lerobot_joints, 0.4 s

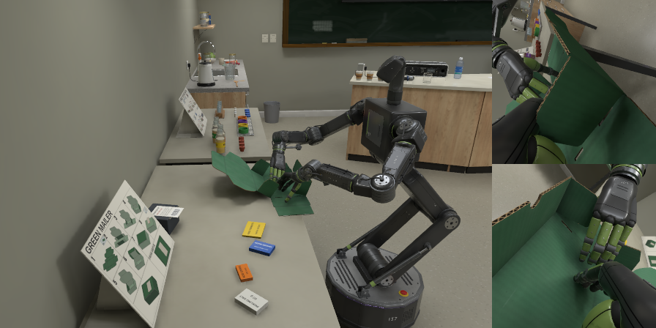R joints 52 23 -49 81 71 -70 -53, 546 -55 814, 23 0 -97, 5 100 1, 96, tips 14 -11 122, 23 105 125, 4 106 125, -12 107 122, -27 103 103. L joints 54 43 -65 98 73 -43 -56, 540 101 819, 54 -4 -84, 1 100 -4, 88, tips 15 5 124, 21 -99 126, 4 -98 125, -13 -99 122, -27 -97 106. Torso joints 361. Base. Camera 895 1636 1610, -11 -92 -38, -99 12 -1
{"right_j1.pos": 51.9, "right_j2.pos": 23.4, "right_j3.pos": -48.7, "right_j4.pos": 81.1, "right_j5.pos": 71.5, "right_j6.pos": -70.1, "right_j7.pos": -52.9, "right_grip.pos": 100, "right_thumb_x.pos": 14.0, "right_thumb_y.pos": -10.8, "right_thumb_z.pos": 122.2, "right_index_x.pos": 22.6, "right_index_y.pos": 104.9, "right_index_z.pos": 124.5, "right_middle_x.pos": 4.1, "right_middle_y.pos": 106.5, "right_middle_z.pos": 125.0, "right_ring_x.pos": -12.1, "right_ring_y.pos": 106.8, "right_ring_z.pos": 121.7, "right_little_x.pos": -27.4, "right_little_y.pos": 102.9, "right_little_z.pos": 103.0, "left_j1.pos": 54.3, "left_j2.pos": 42.8, "left_j3.pos": -65.0, "left_j4.pos": 97.9, "left_j5.pos": 73.0, "left_j6.pos": -43.4, "left_j7.pos": -56.0, "left_grip.pos": 92, "left_thumb_x.pos": 14.8, "left_thumb_y.pos": 4.7, "left_thumb_z.pos": 124.3, "left_index_x.pos": 21.4, "left_index_y.pos": -98.8, "left_index_z.pos": 125.6, "left_middle_x.pos": 3.9, "left_middle_y.pos": -98.1, "left_middle_z.pos": 125.4, "left_ring_x.pos": -12.5, "left_ring_y.pos": -98.6, "left_ring_z.pos": 122.1, "left_little_x.pos": -27.4, "left_little_y.pos": -96.7, "left_little_z.pos": 106.2, "t1.pos": 361.4, "forward.pos": 0.0, "left.pos": 0.0, "turn_left.pos": 0.0}

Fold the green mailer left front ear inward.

{"right_j1.pos": 50.4, "right_j2.pos": 23.2, "right_j3.pos": -48.7, "right_j4.pos": 79.0, "right_j5.pos": 72.4, "right_j6.pos": -68.8, "right_j7.pos": -55.3, "right_grip.pos": 99, "right_thumb_x.pos": 18.8, "right_thumb_y.pos": -7.3, "right_thumb_z.pos": 123.1, "right_index_x.pos": 22.9, "right_index_y.pos": 111.9, "right_index_z.pos": 121.5, "right_middle_x.pos": 4.3, "right_middle_y.pos": 106.2, "right_middle_z.pos": 125.3, "right_ring_x.pos": -12.1, "right_ring_y.pos": 107.0, "right_ring_z.pos": 121.7, "right_little_x.pos": -28.3, "right_little_y.pos": 103.5, "right_little_z.pos": 102.8, "left_j1.pos": 53.4, "left_j2.pos": 41.9, "left_j3.pos": -65.4, "left_j4.pos": 95.7, "left_j5.pos": 73.3, "left_j6.pos": -42.2, "left_j7.pos": -57.8, "left_grip.pos": 91, "left_thumb_x.pos": 14.8, "left_thumb_y.pos": 4.6, "left_thumb_z.pos": 124.4, "left_index_x.pos": 21.3, "left_index_y.pos": -97.9, "left_index_z.pos": 125.5, "left_middle_x.pos": 3.9, "left_middle_y.pos": -97.9, "left_middle_z.pos": 125.3, "left_ring_x.pos": -12.5, "left_ring_y.pos": -98.8, "left_ring_z.pos": 122.1, "left_little_x.pos": -27.4, "left_little_y.pos": -99.0, "left_little_z.pos": 105.6, "t1.pos": 360.8, "forward.pos": 0.0, "left.pos": 0.2, "turn_left.pos": 0.0}
